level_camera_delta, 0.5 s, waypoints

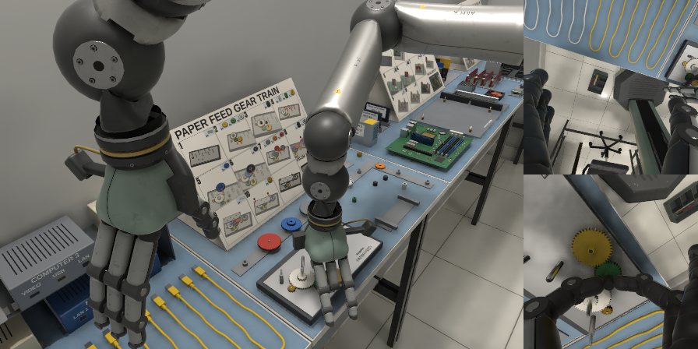R 90 586 504, 1 100 -5, 24 -5 -97, 8, tips 0 -16 129, 23 86 141, 0 10 131, -23 91 139. L -115 305 285, 0 100 0, 49 0 87, 126, tips 0 76 145, 23 -74 147, 0 -74 147, -23 -74 147. Base. Camera 1426, -3 55 84, 100 5 0

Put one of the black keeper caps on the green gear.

R499503500500500500492t500503499i500500500m500496498r500501500 L500500500 B500500500
